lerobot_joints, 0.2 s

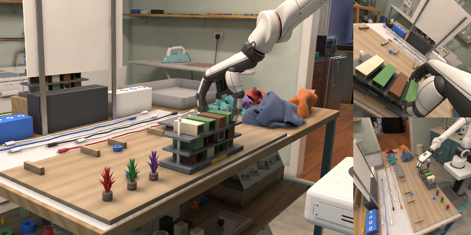R joints 8 -10 137 13 20 -29, 523 -22 975, 2 0 -100, 100 1 2, 66, tips 21 22 176, 34 110 178, 9 110 178, -14 60 80, -31 59 72. Torso joints 499. Base. Camera -74 975 1233, 59 -78 -23, -79 -61 3
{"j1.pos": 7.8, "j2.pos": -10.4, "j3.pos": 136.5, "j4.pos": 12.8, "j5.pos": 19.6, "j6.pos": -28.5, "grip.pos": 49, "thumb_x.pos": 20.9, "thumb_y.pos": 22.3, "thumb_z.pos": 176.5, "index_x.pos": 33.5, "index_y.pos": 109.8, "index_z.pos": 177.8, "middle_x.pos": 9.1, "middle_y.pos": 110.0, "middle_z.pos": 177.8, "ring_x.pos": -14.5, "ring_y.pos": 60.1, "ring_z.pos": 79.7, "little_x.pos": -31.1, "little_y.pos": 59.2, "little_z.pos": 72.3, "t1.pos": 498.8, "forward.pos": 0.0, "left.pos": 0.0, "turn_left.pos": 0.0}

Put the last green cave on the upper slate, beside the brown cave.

{"j1.pos": 7.8, "j2.pos": -10.1, "j3.pos": 136.5, "j4.pos": 12.6, "j5.pos": 19.7, "j6.pos": -28.4, "grip.pos": 50, "thumb_x.pos": 21.0, "thumb_y.pos": 22.0, "thumb_z.pos": 176.5, "index_x.pos": 33.6, "index_y.pos": 111.8, "index_z.pos": 177.8, "middle_x.pos": 8.1, "middle_y.pos": 112.0, "middle_z.pos": 177.8, "ring_x.pos": -14.8, "ring_y.pos": 60.5, "ring_z.pos": 79.6, "little_x.pos": -30.4, "little_y.pos": 58.7, "little_z.pos": 72.5, "t1.pos": 498.7, "forward.pos": 0.0, "left.pos": 0.0, "turn_left.pos": 0.0}
